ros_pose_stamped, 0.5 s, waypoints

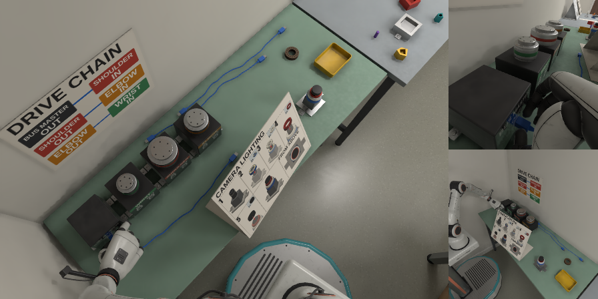R 709 178 32, 48 2 -88, 1 -100 -1, 12, tips 24 43 154, 25 91 156, 9 61 101, -14 58 86, -31 56 79. Base. Camera 325 50 1245, 20 -27 -94, -82 -57 -1
pose: {position: {x: 0.7094, y: 0.1775, z: 0.0323}, orientation: {x: -0.969, y: -0.006, z: -0.247, w: 0.007}}
gripper: {position: 0.0117}
thumb: {thumb_x: 0.0241, thumb_y: 0.0430, thumb_z: 0.1544}
index: {index_x: 0.0245, index_y: 0.0912, index_z: 0.1563}
middle: {middle_x: 0.0090, middle_y: 0.0608, middle_z: 0.1011}
ring: {ring_x: -0.0142, ring_y: 0.0584, ring_z: 0.0861}
little: {little_x: -0.0307, little_y: 0.0557, little_z: 0.0787}
base: {forward: 0.0000, left: 0.0000, turn_left: 0.000}

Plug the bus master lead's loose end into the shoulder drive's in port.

pose: {position: {x: 0.6950, y: 0.1700, z: 0.0594}, orientation: {x: -0.969, y: -0.005, z: -0.247, w: 0.007}}
thumb: {thumb_x: 0.0241, thumb_y: 0.0425, thumb_z: 0.1543}
index: {index_x: 0.0246, index_y: 0.0902, index_z: 0.1564}
middle: {middle_x: 0.0090, middle_y: 0.0620, middle_z: 0.1050}
ring: {ring_x: -0.0142, ring_y: 0.0571, ring_z: 0.0934}
little: {little_x: -0.0296, little_y: 0.0553, little_z: 0.0842}
base: {forward: -0.0001, left: 0.0007, turn_left: 0.000}
